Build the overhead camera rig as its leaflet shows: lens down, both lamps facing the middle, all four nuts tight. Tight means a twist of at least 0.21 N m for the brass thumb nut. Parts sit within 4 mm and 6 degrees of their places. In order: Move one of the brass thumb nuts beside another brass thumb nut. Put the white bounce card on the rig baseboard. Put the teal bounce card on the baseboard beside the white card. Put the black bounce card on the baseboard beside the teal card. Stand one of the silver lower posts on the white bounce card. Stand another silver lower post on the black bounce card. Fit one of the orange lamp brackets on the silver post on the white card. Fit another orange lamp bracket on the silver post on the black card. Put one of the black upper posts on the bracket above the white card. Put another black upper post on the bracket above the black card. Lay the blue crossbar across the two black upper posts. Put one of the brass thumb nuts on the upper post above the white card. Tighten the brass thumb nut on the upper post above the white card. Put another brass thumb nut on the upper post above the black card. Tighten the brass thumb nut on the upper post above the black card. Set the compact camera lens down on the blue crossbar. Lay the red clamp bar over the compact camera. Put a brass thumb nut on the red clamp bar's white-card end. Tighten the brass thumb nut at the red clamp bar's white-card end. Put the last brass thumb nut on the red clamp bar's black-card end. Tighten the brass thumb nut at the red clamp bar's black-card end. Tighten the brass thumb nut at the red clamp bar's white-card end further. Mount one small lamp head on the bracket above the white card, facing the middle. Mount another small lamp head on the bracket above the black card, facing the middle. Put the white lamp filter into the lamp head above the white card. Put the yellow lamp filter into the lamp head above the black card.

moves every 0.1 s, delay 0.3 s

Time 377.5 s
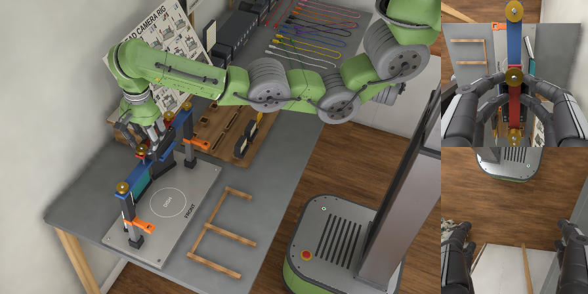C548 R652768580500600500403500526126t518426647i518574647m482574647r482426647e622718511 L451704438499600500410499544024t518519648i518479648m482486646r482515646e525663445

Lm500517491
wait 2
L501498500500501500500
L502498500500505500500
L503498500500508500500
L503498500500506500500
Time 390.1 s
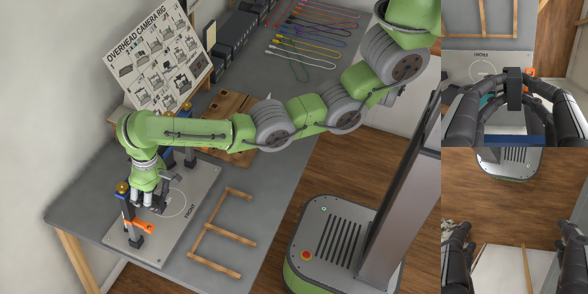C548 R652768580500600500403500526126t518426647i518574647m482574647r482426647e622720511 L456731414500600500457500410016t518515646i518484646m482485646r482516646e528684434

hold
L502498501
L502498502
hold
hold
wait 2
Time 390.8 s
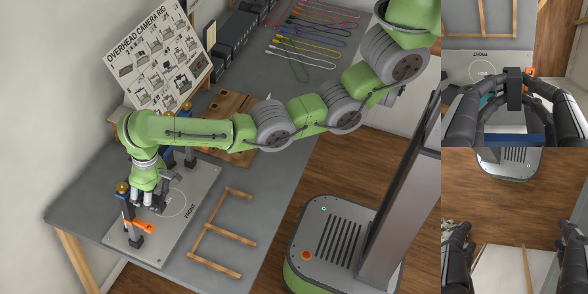C548 R652768580500600500403500526126t518426647i518574647m482574647r482426647e622720511 L455731414499600500457499410016t518515646i518484646m482485646r482516646e528684434

L501499498
L500500496
L499500495
L499499495
L500500495
L500500495
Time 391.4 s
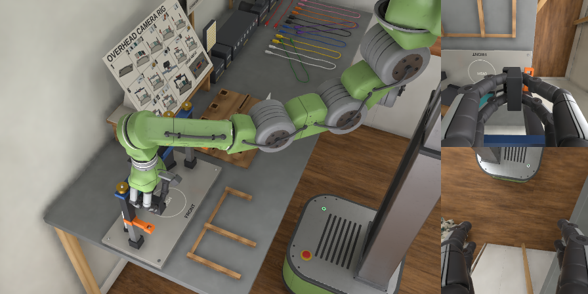C548 R652768580500600500403500526126t518426647i518574647m482574647r482426647e622720511 L455731413500600500457500410016t518515646i518484646m482485646r482516646e528684433

L500500496
L500500496
L500500495
L500500495
L500500495500501500500
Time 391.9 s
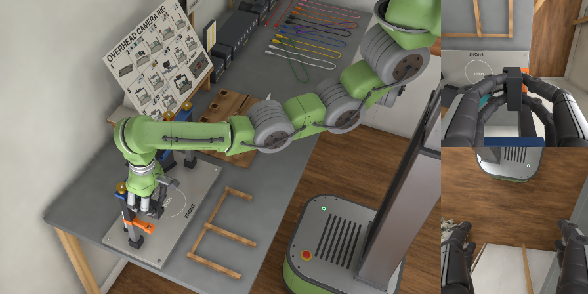C548 R652768580500600500403500526126t518426647i518574647m482574647r482426647e622720511 L454732411500600500457500410016t518515646i518484646m482485646r482516646e527683432

L500500495
L500499495
L500500495
L500501495
L500501496
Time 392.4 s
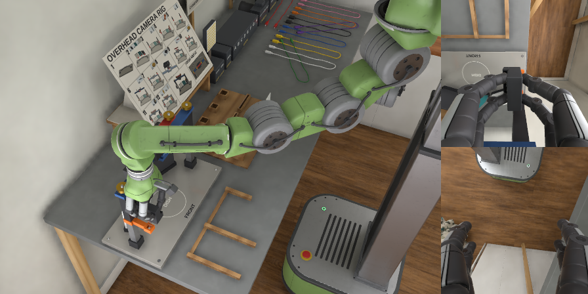C548 R652768580500600500403500526126t518426647i518574647m482574647r482426647e622720511 L453733408500600500456500410016t518515646i518484646m482485646r482516646e526682430

L500501497
L501503498
L501504500
L501504501
L501504501
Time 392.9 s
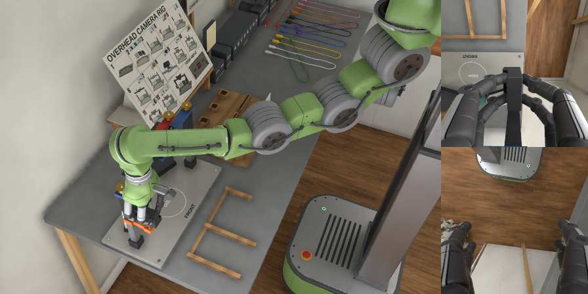C548 R652768580500600500403500526126t518426647i518574647m482574647r482426647e622720511 L453734405500600500456500410016t518515646i518484646m482485646r482516646e525681429

L502505501
L503505502
L503504502
L502503502
L502503502
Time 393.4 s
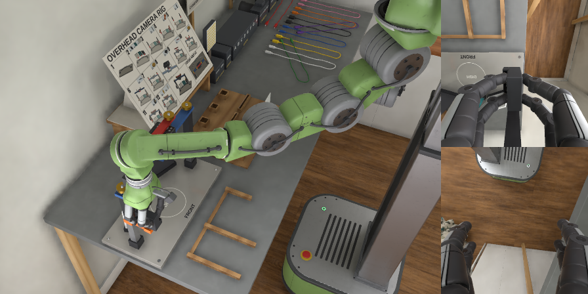C548 R652768580500600500403500526126t518426647i518574647m482574647r482426647e622720511 L453737406500600500456500410016t518515646i518484646m482485646r482516646e526682429

hold
hold
hold
Lt500488495i500517493m500517493r500484494
L501498501t500501500i500501500m500501500r500499500
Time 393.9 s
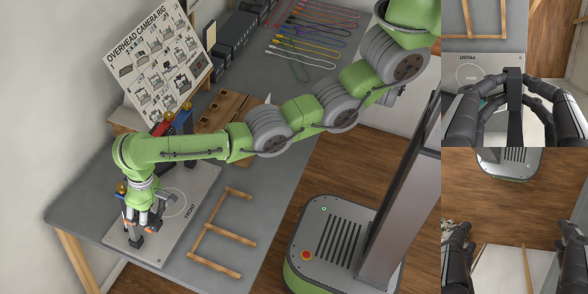C548 R652768580500600500403500526126t518426647i518574647m482574647r482426647e622720511 L453739406500600500456500410016t518515646i518484646m482485646r482516646e526684430

Li500499500m500499500r500501500
Lt500501500i500499500m500499500r500501500
Lt500501500i500498500m500499500r500501500
L502497500t500502500i500498500m500498500r500502500
L502491500t500509500i500492500m500491500r500509500
L502484501t500511500i500489500m500488500r500512500
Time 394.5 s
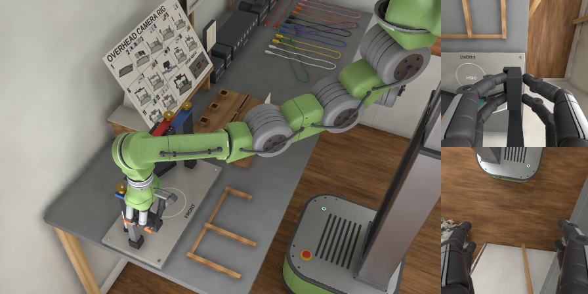C548 R652768580500600500403500526126t518426647i518574647m482574647r482426647e622720511 L453739406500600500456500410021t518518647i518481647m482482647r482519646e526683430

L504477503500498500500r500509500
L508475506500496500500r500504500
L521479518500490500500
L535485531500485500500
Re500501500 L545491542500480499500e538516524
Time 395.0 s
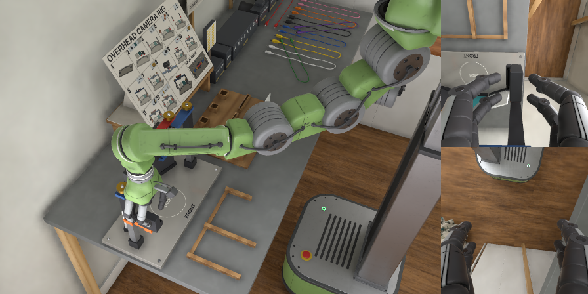C548 R652768580500600500403500526126t518426647i518574647m482574647r482426647e622720511 L454731407499600500459500409043t518529647i518470647m482470647r482530646e527682430

Re500502500 L549493547500478499500e544506526
Re500502500 L549497549501478498500e546500526
Re500502500 L547501550501478498500e546499524
L543506552501478498500e542503523
L540511555501478498500e538511521
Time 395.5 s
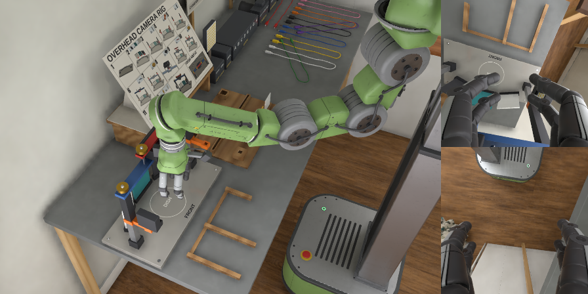C548 R652768580500600500403500526126t518426647i518574647m482574647r482426647e622721511 L475726428498600499491499400044t518530647i518470647m482470647r482530646e548689442

L537515556501478498500e534516518
Re499496499 L535519556501478498500e531517515
L532523556501478499500e528517513
L530526556501478499500e525515511
L527527557501478499500e520513510
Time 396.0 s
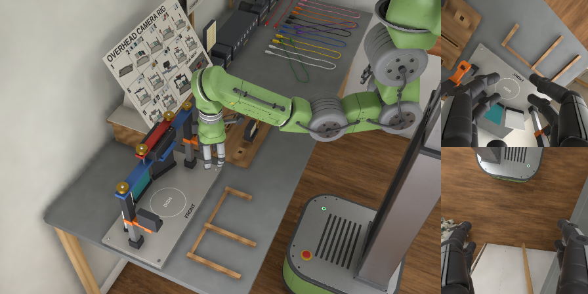C548 R652768580500600500403500526126t518426647i518574647m482574647r482426647e622721511 L495732456499600499531499405044t518530647i518470647m482470647r482530646e568695453

Re500498499 L525524557501478499500e514513509
L526525557501478499500
L527526557501478500500
L527526558501478500500
L527524557501478500500
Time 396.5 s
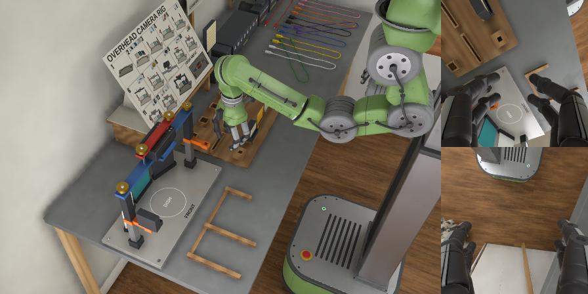C548 R652768580500600500403500526126t518426647i518574647m482574647r482426647e622721511 L507743482500600499562499422044t518530647i518470647m482470647r482530646e576701457

L526523553501479500500
L523522546501482500500
L517516534502488500500
L511510521502494500500
L506504510
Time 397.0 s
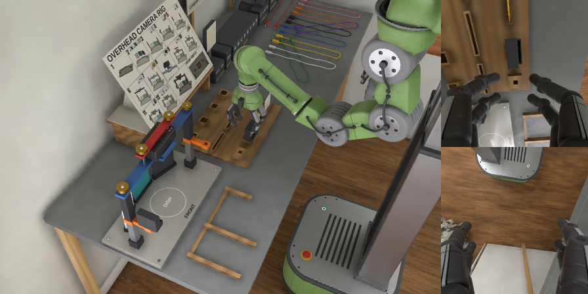C548 R652768580500600500403500526126t518426647i518574647m482574647r482426647e622720511 L520756511500600498587499451044t518530647i518470647m482470647r482530646e578711464

hold
hold
hold
hold
hold
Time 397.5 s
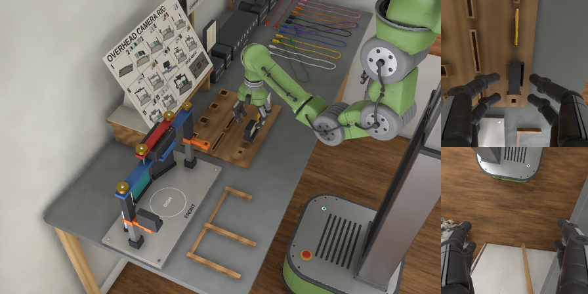C548 R652768580500600500403500526126t518426647i518574647m482574647r482426647e622720511 L523760519501600500591499458044t518530647i518470647m482470647r482530646e578715467

L500500499
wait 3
L501505500
L501512500
L502516500
L502517500t500497500i500503500m500504500r500498500
L502515500t500491500i500509500m500509500r500492500
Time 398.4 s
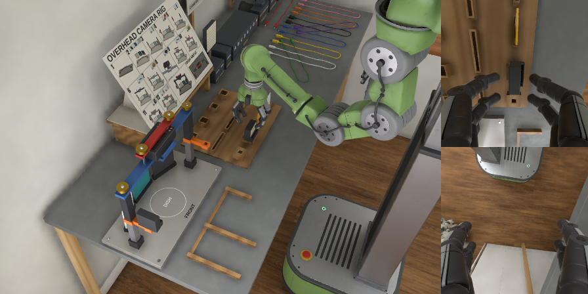C548 R652768580500600500403500526126t518426647i518574647m482574647r482426647e622720511 L523761519501600500591499458044t518530647i518470647m482470647r482530646e578715467

L501511500t500488500i500513500m500513500r500488500
L501506500t500488500i500513500m500513500r500488500
Lt500489500i500512500m500512500r500488500
Lt500497500i500503500m500506500r500495500
Lt500495498i500508497m500508497r500494498
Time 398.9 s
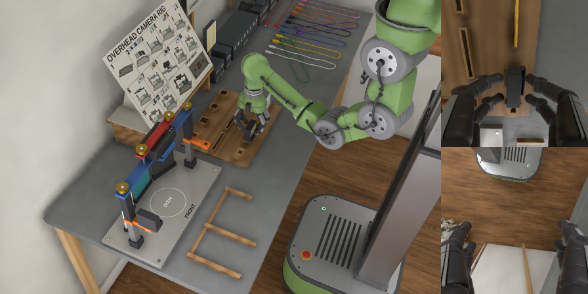C548 R652768580500600500403500526126t518426647i518574647m482574647r482426647e622720511 L524769519501600500591499458025t518520647i518479647m482479647r482521647e579718466

Lt500486493i500521490m500520490r500482491
Lt500479489i500531483m500530483r500472485
Lt500477488i500533482m500532482r500469483
hold
hold
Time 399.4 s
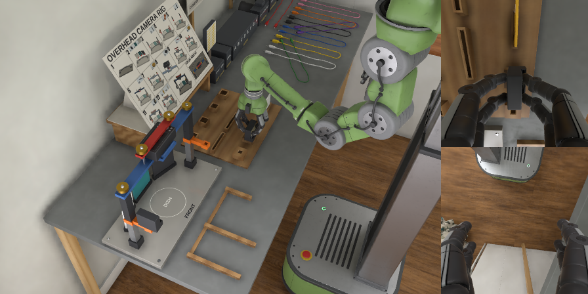C548 R652768580500600500403500526126t518426647i518574647m482574647r482426647e622720511 L524770519501600500591499458017t518516647i518483647m482484647r482517646e579718466

L501491500
L500483500
L500476499500504500500
Re500501500 L500471498500510500500e498485502
L498460496500520500500
L494450492499528500500
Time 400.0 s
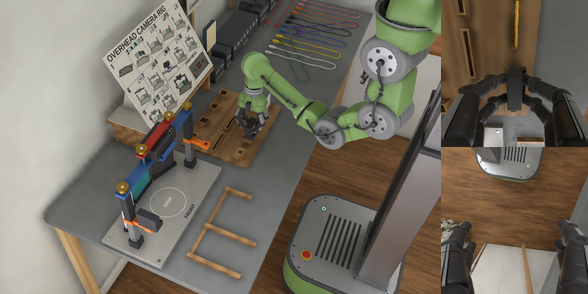C548 R652768580500600500403500526126t518426647i518574647m482574647r482426647e622720511 L524766520500600500591500458016t518515646i518484647m482485646r482516646e578717466

L488447484499532500500
Re500501500 L482449476499534500500e494456496
Re500502500 L473456468500535500500e491457494
Re500502500 L466465461499536500500e487465494
Re500502500 L461476456499536500500e482479495
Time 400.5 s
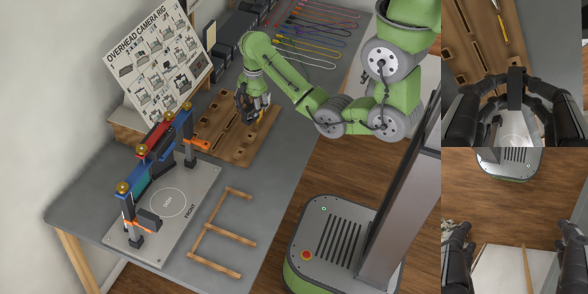C548 R652768581500600500403500526126t518426647i518574647m482574647r482426647e622721511 L520742515500600500564500423016t518515646i518484646m482485646r482516646e576701466

L458485453499536500500e478488494
L457493452499535500500e476492493
Re500500500 L457499452499535500500e476491492
Re500502500 L461503455499532501500e477491491
L466505460500528501500
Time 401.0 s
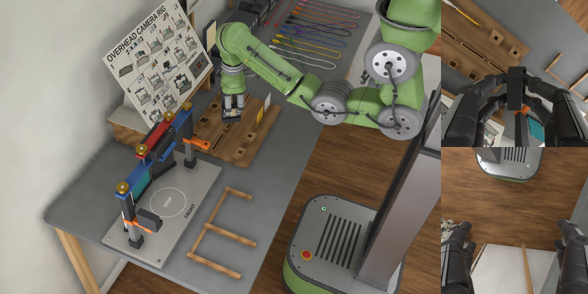C548 R652768580500600500403500526126t518426647i518574647m482574647r482426647e622721512 L502729493500600500505500400016t518515646i518484646m482485646r482516646e567690463

L476504471500518501500
L485502482499509501500
L493501492499504501500
hold
L501499500500500501500
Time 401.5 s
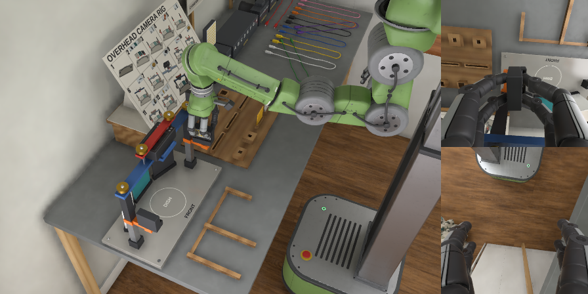C548 R652768580500600500403500526126t518426647i518574647m482574647r482426647e622722512 L485730475501600500461501408016t518515646i518484646m482485646r482516646e558686459

hold
hold
L502500502
L503501504
L503501505500501500500
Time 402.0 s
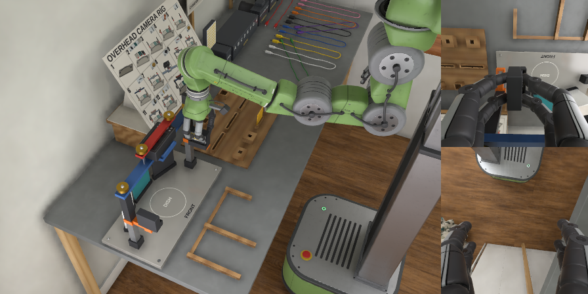C548 R652768580500600500403500526126t518426647i518574647m482574647r482426647e622722512 L483731473500600500458500409016t518515646i518484646m482485646r482516646e557686459

L503500506
L503500506500501500500
L504501505
L504501504500501500500
L503501505
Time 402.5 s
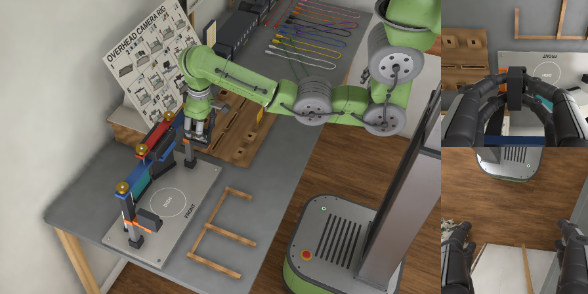C548 R652768580500600500403500526126t518426647i518574647m482574647r482426647e622722512 L484731475500600500457500410016t518515646i518484646m482485646r482516646e557687459

L503501505500501500500
L503501505
L504501504500501500500
L504501504
L503501505500501500500
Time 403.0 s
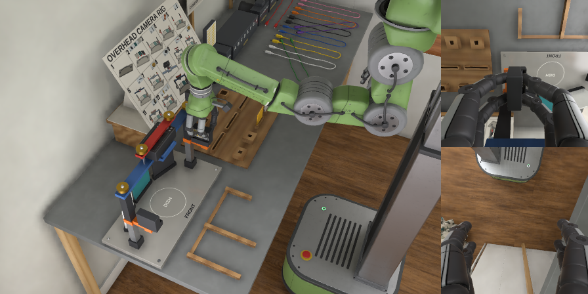C548 R652768580500600500403500526126t518426647i518574647m482574647r482426647e622722512 L485732478500600499456500410016t518515646i518484646m482485646r482516646e558688460

L502502505
L502503503
L502504501
L501505500
L501505500
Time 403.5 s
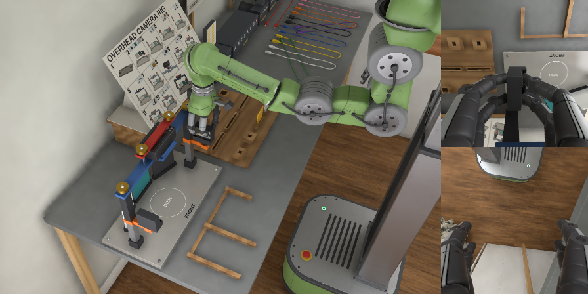C548 R652768580500600500403500526126t518426647i518574647m482574647r482426647e622722512 L486733480500600499454500411016t518515646i518484646m482485646r482516646e558688461

L501505500
L501506500
L501507500
L500506500
L501505500500501501500
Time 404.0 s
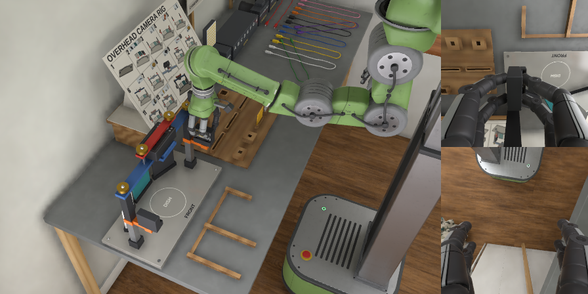C548 R652768580500600500403500526126t518426647i518574647m482574647r482426647e622721512 L487736480500600499455500411016t518515646i518484646m482485646r482516646e559690461

L501504499
hold
hold
hold
hold
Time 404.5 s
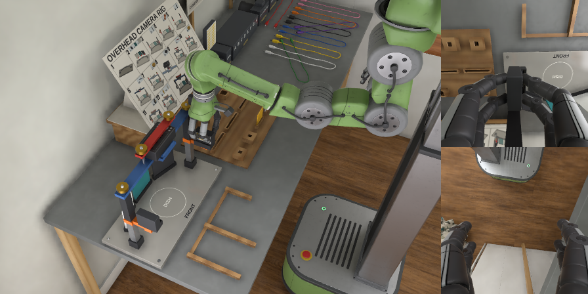C548 R652768580500600500403500526126t518426647i518574647m482574647r482426647e622722512 L487739480500600499454499411016t518515646i518484646m482485646r482516646e559692461

L501498500t500488495i500517493m500517493r500484493
Lt500501500i500501500m500501500r500499500
L501498500i500499500m500499500r500501500
Lt500501500i500499500m500499500r500501500
Lt500501500i500498500m500499500r500501500
L501498500t500502500i500498500m500498500r500502500
L501492499t500508499i500492499m500491499r500508499
L501485499t500511500i500489500m500488500r500511500
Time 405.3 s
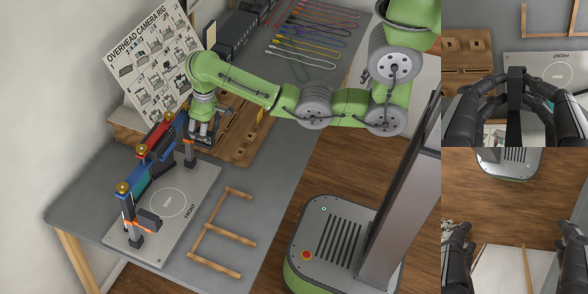C548 R652768580500600500403500526126t518426647i518574647m482574647r482426647e622722512 L487739480500600499454499411020t518518647i518481647m482482647r482519647e559692461

L503479500500501500500i500491500m500490500r500509500
L508477502500505500500t500496500i500504500m500505500r500497500
L521481509500511500500t500495500i500505500m500506500r500496500
L535488518500517499500t500495500i500505500r500496500e523500501
Re500501500 L546495525500522499500t500496500i500504500m500504500r500496500e529511501
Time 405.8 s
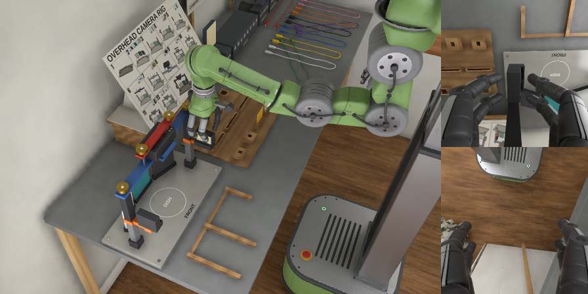C548 R652768580500600500403500526126t518426647i518574647m482574647r482426647e622722512 L487732480499600499453499412041t518528647i518471647m482471647r482529646e560688461

L551502531500525499500t500499500i500501500m500501500r500499500e531516501
Re500501500 L548509538500526499500t500495498i500509497m500510497r500492498e526515503
L542515545500527499500t500499500i500502500m500501500r500499500
L536520550500528499500t500497499i500505499m500505498r500496499
L532524552500528499500t500493498i500510497m500510497r500491497
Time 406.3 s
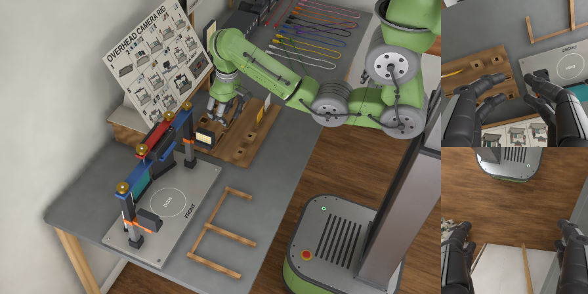C548 R652768580500600500403500526126t518426647i518574647m482574647r482426647e622722512 L505728490499600500428499431027t518521646i518478647m482479647r482523646e572691461

L528525553501527499500t500501501i500498501m500497501r500500501e502509515
Re500499500 L525525552501527499500r500503502e500509518
Re500498500 L525526552501527500500e498511521
L526527553501527500500e498510523
L526528553502527500500
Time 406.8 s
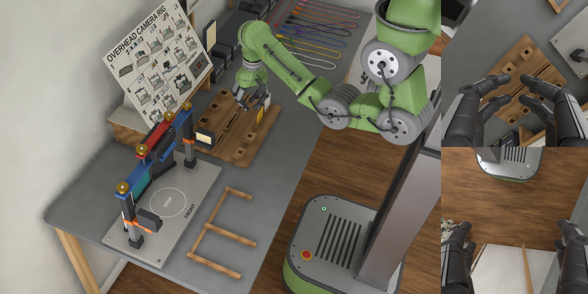C548 R652768580500600500403500526126t518426647i518574647m482574647r482426647e623722512 L522739516499600499404499473013t518515645i518487644m482488644r482515644e577697467

L526528552502527500500
L524526547502525500500
L521523541502521500500
L515516530502514500500
L510509519502507500500
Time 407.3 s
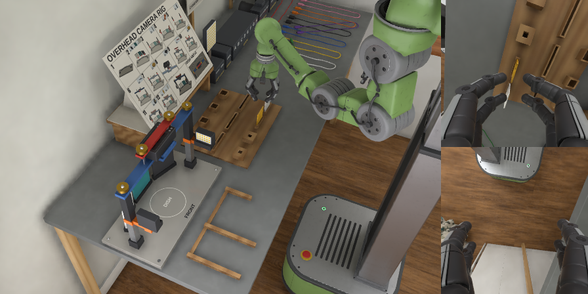C548 R652768581500600500403500526126t518426647i518574647m482574647r482426647e622722512 L535753543500600499402500521024t518520647i518480647m482480647r482520647e576701480

L505504509
hold
hold
hold
L500508499
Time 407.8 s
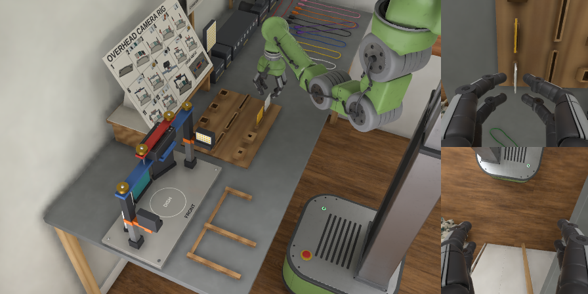C548 R652768581500600500403500526126t518426647i518574647m482574647r482426647e622722512 L542761557500600500409500542024t518520647i518480647m482480647r482520647e575702488

L500517499t500497500i500503500m500503500r500497500
L501520499t500495500i500505500m500505500r500495500
L501516500500501500500t500495500i500506500m500506500r500495500
L501509499t500495500i500506500m500506500r500495500
L500503499t500495500i500506500m500506500r500495500
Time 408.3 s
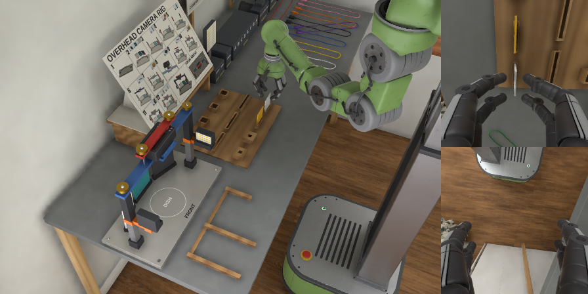C548 R652768581500600500403500526126t518426647i518574647m482574647r482426647e623722512 L542765557500600500409500542021t518518647i518481647m482481647r482519647e575704488

Lt500495500i500506500m500506500r500495500
Lt500495500i500506500m500506500r500495500
Lt500495500i500506500m500506500r500495500
Lt500495500i500505500m500505500r500495500
Lt500497499i500505498m500504498r500496499
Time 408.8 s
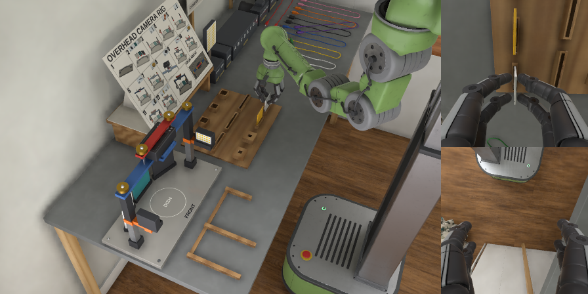C548 R652768581500600500403500526126t518426647i518574647m482574647r482426647e622722512 L542769557500600500409500542006t518511647i518489647m482489647r482512647e575705488

Lt500492496i500512494m500512494r500489495
Lt500488493i500519489m500518490r500482490
Lt500486492i500521488m500520489r500480489
L501497499i500520489r500481490
L500490499
L500482499500499501500
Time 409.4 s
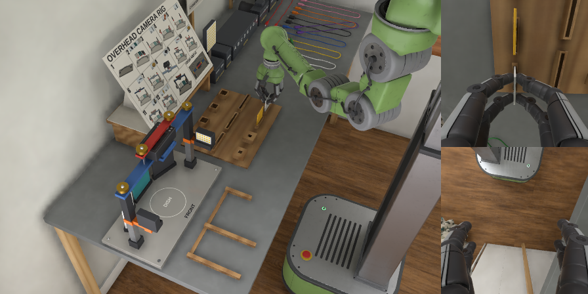C548 R652768581500600500403500526126t518426647i518574647m482574647r482426647e623722512 L542769557500600500409500542000t518507647i518493647m482494647r482508647e575705488

L499472498500496501500
L499464495500493500500
L494455485500489499500
L489450472499486499500
L483456459499485500500
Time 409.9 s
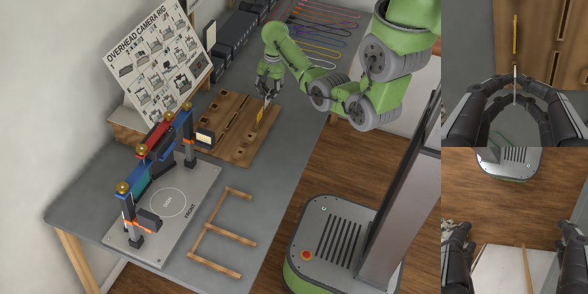C548 R652768581500600500403500526126t518426647i518574647m482574647r482426647e623722512 L541762557499600501409499540000t518507646i518494647m482494646r482507646e576703488

L479466449499484500500
L477477443499484500500
L476485441499484499500
L475492439499483499500
L474496439498483500500
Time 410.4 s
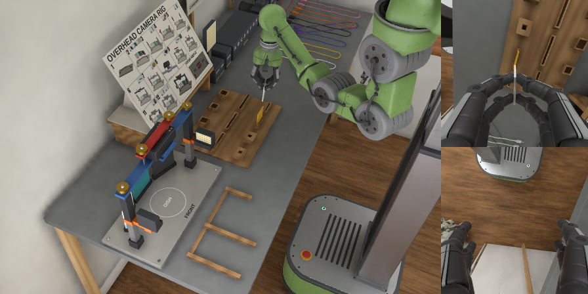C548 R652768581500600500403500526126t518426647i518574647m482574647r482426647e623722512 L533739539499600501401499515000t518507646i518494647m482494646r482507646e576696475

L474498437498484500500
L475499437499484500500
L476501437499484500500
L476503438498484500500
L475505438498484500500
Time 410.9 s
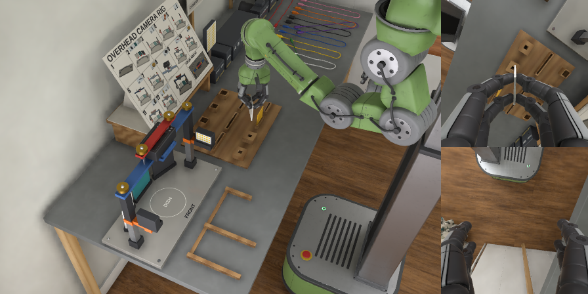C548 R652768580500600500403500526126t518426647i518574647m482574647r482426647e622722512 L522736511499600501401500489000t518507646i518494647m482494646r482507646e579696464

L474506439499484500500
L472506440499483500500
L470505441499483500500
L466502442499484500500
L463498444499484500500
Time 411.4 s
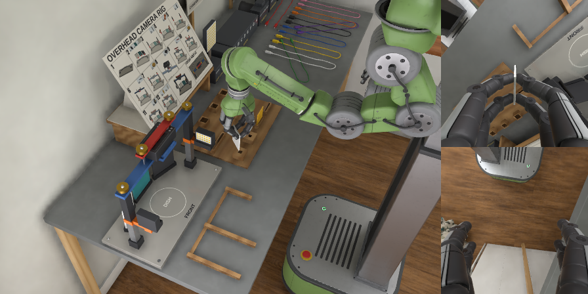C548 R652768580500600500403500526126t518426647i518574647m482574647r482426647e622722512 L509737479500600501408500461000t518507646i518494647m482494646r482507646e579697456

L460494446498484501500
L459491447498484501500
L456489449499483501500e457483482
L453487451499483501500e453480480
L452485454499484501500
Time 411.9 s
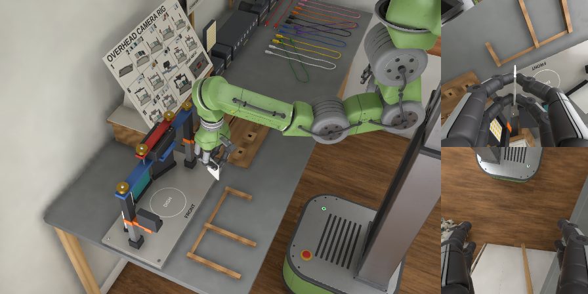C548 R652768580500600500403500526126t518426647i518574647m482574647r482426647e622722512 L491738450500600501423501436000t518507646i518494647m482494646r482507646e565695451

L454483457499484501500
L456481461499485502500
L460482466499487502500
L471486474499491502500
L483490484499495502500
